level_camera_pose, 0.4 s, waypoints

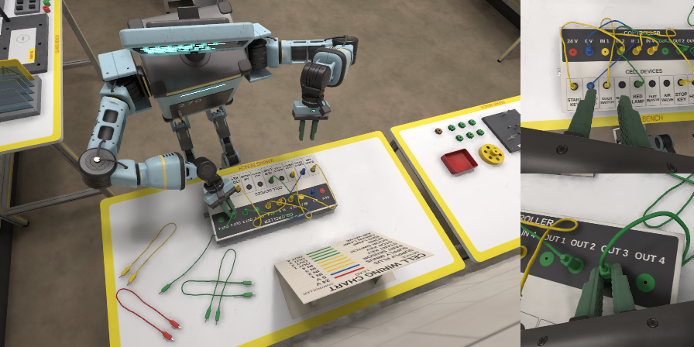R -42 984 347, 45 76 -48, -73 0 -69, 12. L 214 773 557, 3 90 -43, -100 0 -7, 28. Base. Camera 1056, 6 88 46, 100 -7 0
R490746337545576452427500431012 L553693389503590457400500493028 B500500500

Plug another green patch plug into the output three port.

R490747337544577453427500431000 L554693389503590457400500493028
